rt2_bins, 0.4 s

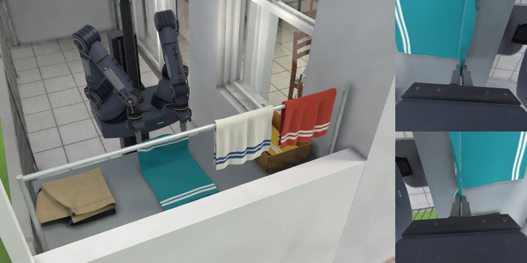R 326 -103 958, 15 -1 -99, 99 0 15, 3. L 333 122 943, 16 0 -99, -99 0 -16, 4. Base. Camera 1794 -497 2143, -72 34 -60, 43 90 0

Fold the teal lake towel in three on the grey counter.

0 140 128 122 128 149 128 246 139 129 123 127 150 129 252 128 128 128
